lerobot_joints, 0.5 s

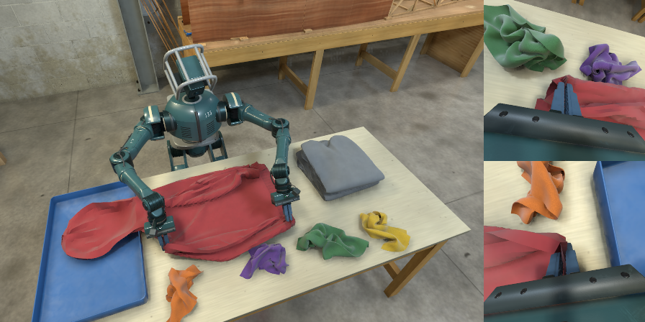R joints 94 31 -90 57 -97 74 26, 681 -259 872, 37 1 -93, 2 -100 0, 7. L joints 97 31 -95 58 -102 62 32, 718 259 897, 57 2 -82, 2 -100 -1, 4. Torso joints 248. Base. Camera 1340 -149 1938, -68 22 -70, 30 95 0
{"right_j1.pos": 94.5, "right_j2.pos": 31.0, "right_j3.pos": -90.1, "right_j4.pos": 56.5, "right_j5.pos": -97.2, "right_j6.pos": 74.3, "right_j7.pos": 25.6, "right_grip.pos": 7, "left_j1.pos": 96.9, "left_j2.pos": 31.2, "left_j3.pos": -94.7, "left_j4.pos": 58.2, "left_j5.pos": -102.5, "left_j6.pos": 62.1, "left_j7.pos": 32.3, "left_grip.pos": 3, "t1.pos": 247.8, "forward.pos": 0.0, "left.pos": 0.0, "turn_left.pos": 0.0}

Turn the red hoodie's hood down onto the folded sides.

{"right_j1.pos": 96.1, "right_j2.pos": 38.4, "right_j3.pos": -90.4, "right_j4.pos": 71.3, "right_j5.pos": -99.9, "right_j6.pos": 74.4, "right_j7.pos": 33.5, "right_grip.pos": 7, "left_j1.pos": 103.9, "left_j2.pos": 37.3, "left_j3.pos": -93.7, "left_j4.pos": 74.4, "left_j5.pos": -103.0, "left_j6.pos": 70.8, "left_j7.pos": 41.0, "left_grip.pos": 0, "t1.pos": 247.9, "forward.pos": -0.1, "left.pos": 0.2, "turn_left.pos": 0.0}
